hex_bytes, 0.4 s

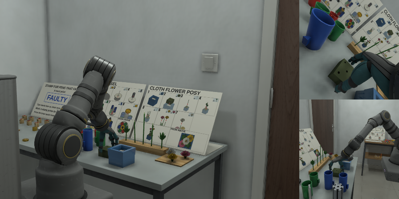R -174 456 1445, -1 100 0, 55 0 84, 76, tips 13 -5 104, 18 84 105, 3 84 105. Base. Camera 491, 0 16 99, 100 -2 0

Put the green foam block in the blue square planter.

80080080080080080044680087A80280078B80A801798800800800800
